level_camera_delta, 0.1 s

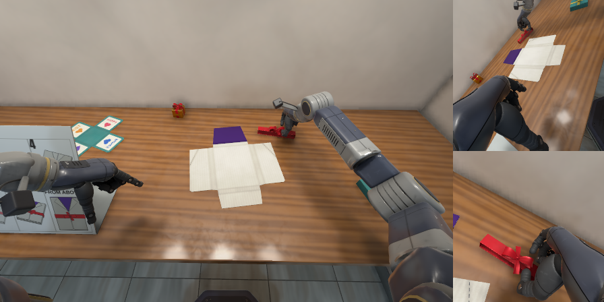R 222 538 595, -17 99 2, 11 0 99, 18, tips 16 24 106, 17 70 108, 6 44 74, -10 40 66, -21 39 60. L -250 411 219, 13 98 -11, -64 0 -76, 72, tips 15 12 123, 15 -106 124, 6 -43 75, -10 -40 66, -21 -39 60. Base. Head 0 48. Camera 565, 0 75 67, 100 0 0

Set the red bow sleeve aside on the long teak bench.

R501509500500500500499t500500500i500500500m500500501r500500500l500500501 L500500500500500500499t500500500i500500500m500500500r500500500l500500500 B500500500 E501500
